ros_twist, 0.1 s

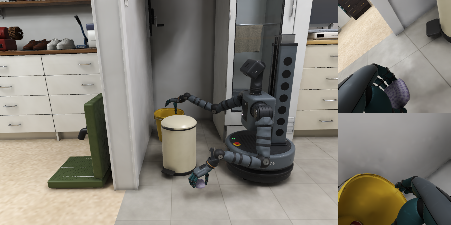R 615 -516 309, 28 -30 -91, 75 -52 40, 96, tips 15 -13 123, 21 106 124, 4 106 125, -12 107 122, -28 105 102. L 434 296 95, 1 -4 -100, -100 -6 0, 59, tips 15 -11 124, 21 -82 125, 4 -87 125, -13 -82 122, -28 -82 110. Camera 549 1454 898, 4 -95 -30, -100 -3 -3

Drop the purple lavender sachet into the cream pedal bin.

right_twist: {linear: {x: -0.017, y: 0.082, z: 0.090}, angular: {x: 0.09, y: -0.09, z: 0.17}}
right_gripper: {position: 0.096}
right_thumb: {thumb_x: 0.000, thumb_y: 0.000, thumb_z: 0.000}
right_index: {index_x: 0.000, index_y: 0.000, index_z: 0.000}
right_middle: {middle_x: 0.000, middle_y: 0.000, middle_z: 0.000}
right_ring: {ring_x: 0.000, ring_y: 0.000, ring_z: 0.000}
right_little: {little_x: 0.000, little_y: 0.000, little_z: 0.000}
left_twist: {linear: {x: -0.018, y: -0.030, z: 0.020}, angular: {x: 0.00, y: -0.09, z: -0.44}}
left_gripper: {position: 0.057}
left_thumb: {thumb_x: 0.000, thumb_y: 0.000, thumb_z: 0.000}
left_index: {index_x: 0.000, index_y: 0.000, index_z: 0.000}
left_middle: {middle_x: 0.000, middle_y: 0.000, middle_z: 0.000}
left_ring: {ring_x: 0.000, ring_y: 0.000, ring_z: 0.000}
left_little: {little_x: 0.000, little_y: 0.000, little_z: 0.000}
